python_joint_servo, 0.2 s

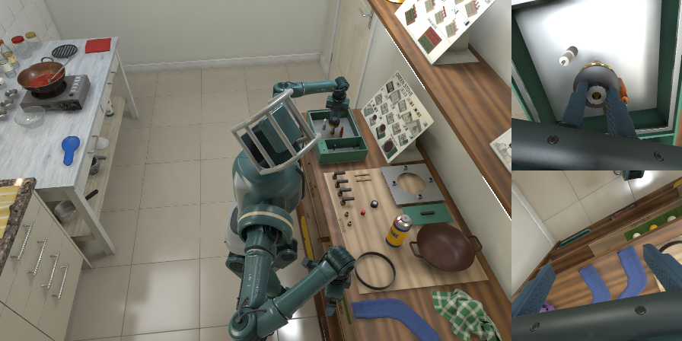R joints 44 94 -14 130 -67 111 -138, 271 -366 297, 0 0 -100, 0 100 0, 110. L joints 113 100 -114 78 -93 87 61, 290 666 119, 0 0 -100, 99 -13 0, 24. Torso joints 431. Base. Camera 139 -852 1390, -12 65 -75, 99 16 -1
right.servo_j([0.766, 1.638, -0.238, 2.268, -1.174, 1.934, -2.404])
right.gripper.move(0.110)
left.servo_j([1.967, 1.751, -1.998, 1.357, -1.631, 1.522, 1.064])
left.gripper.move(0.024)
torso.move(0.431)
base.move(0.000, 0.000, 0.000)

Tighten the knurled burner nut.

right.servo_j([0.767, 1.643, -0.240, 2.268, -1.172, 1.931, -2.406])
left.servo_j([1.948, 1.754, -1.981, 1.362, -1.630, 1.519, 0.551])
left.gripper.move(0.000)
